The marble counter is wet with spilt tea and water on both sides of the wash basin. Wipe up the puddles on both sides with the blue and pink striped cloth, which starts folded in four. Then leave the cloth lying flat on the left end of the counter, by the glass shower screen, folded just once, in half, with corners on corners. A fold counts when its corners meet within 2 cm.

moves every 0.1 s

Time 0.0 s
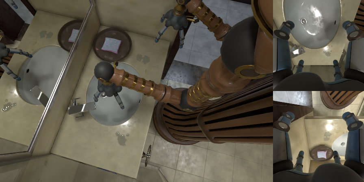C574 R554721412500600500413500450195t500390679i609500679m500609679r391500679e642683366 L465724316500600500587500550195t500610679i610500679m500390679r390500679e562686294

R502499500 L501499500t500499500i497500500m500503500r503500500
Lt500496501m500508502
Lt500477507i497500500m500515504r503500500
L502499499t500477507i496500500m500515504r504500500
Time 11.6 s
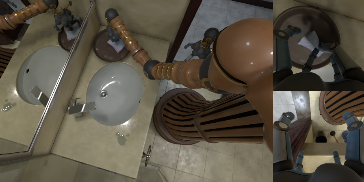C574 R606769391500600500413500450195t500390679i609500679m500609679r391500679e696714342 L465769433503599512575490565004t500514680i587500679m499491677r413500679e522703339

L516499495502517502500
L516499494502517502500
L514499493501517502500
L513499492500517502500e501504491
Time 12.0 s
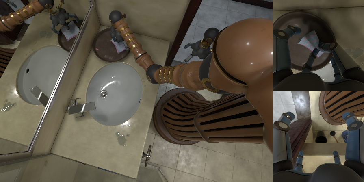C574 R606769391500600500413500450195t500390679i609500679m500609679r391500679e696714342 L471769431503599513588491546004t500514680i587500679m499491677r413500679e526706334

L513499492499517502500
L513500490499517502500
L513500490498518502500
L511499489497517502500
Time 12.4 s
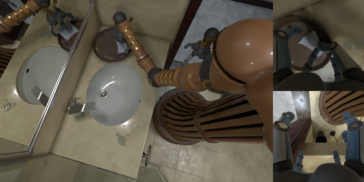C574 R606769391500600500413500450195t500390679i609500679m500609679r391500679e696714342 L477769426503599510598495517003t500514680i587500679m499491677r413500679e528708330

L510499489497517502500
L509500488497517502500
L509499488497517502500
L508499488496517502500
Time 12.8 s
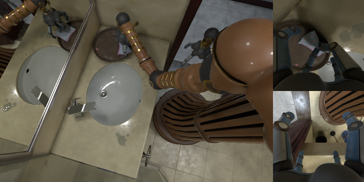C574 R606769392500600500413500450195t500390679i609500679m500609679r391500679e696714342 L480769421502600505600499491003t500514680i587500679m499491677r413500679e530710327

L508499487496516503500
L511499486496514503500
L520500487498509506500
L531500487501503510500
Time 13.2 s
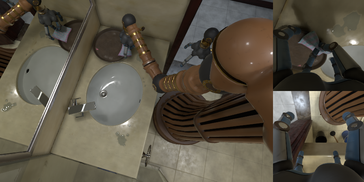C574 R606769392500600500413500450195t500390679i609500679m500609679r391500679e696714342 L485769416497600502596504474003t500514680i587500679m499491677r413500679e535712323

L537499486503500512500
L538499486503500512500
L536501486502500511500
L533504487502500509500
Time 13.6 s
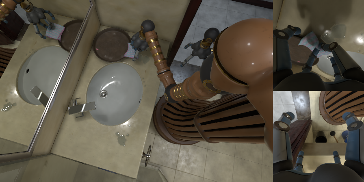C574 R606769391500600500413500450195t500390679i609500679m500609679r391500679e696714342 L502769409478597506594523474003t500514680i587500679m499491677r413500679e552718310

L531506488502499507500
L531507488502499506500
L528508489501500505500
L524510490
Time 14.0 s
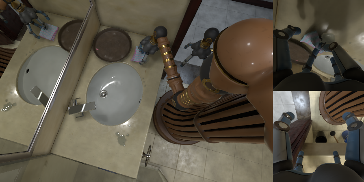C574 R606769392500600500413500450195t500390679i609500679m500609679r391500679e696714342 L514772405470595508592531475003t500514680i587500679m499491677r413500679e563719300

L522512492
L521513492
L519513492
L516512493
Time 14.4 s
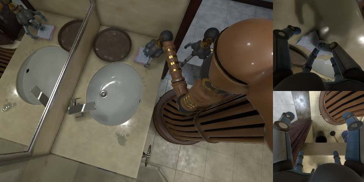C574 R606769392500600500413500450195t500390679i609500679m500609679r391500679e696714342 L523778402470595508592531475003t500514680i587500679m499491677r413500679e568719295

L511508495
L505503498
hold
hold
